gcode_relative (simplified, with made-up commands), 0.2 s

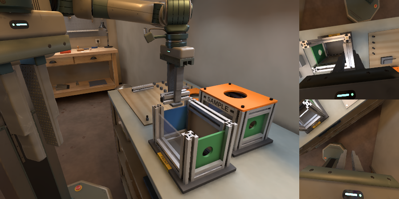R 466 -281 273, 0 0 -100, 0 -100 0, 20. L 573 122 190, 0 0 -100, -66 75 0, 29. Base. Camera 671 -416 422, -30 86 -41, 95 32 -3

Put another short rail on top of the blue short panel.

T2 G91 G1 X-0.1 Y-0.5 Z-4.3 A0.0 B0.0 C0.0 S18.2
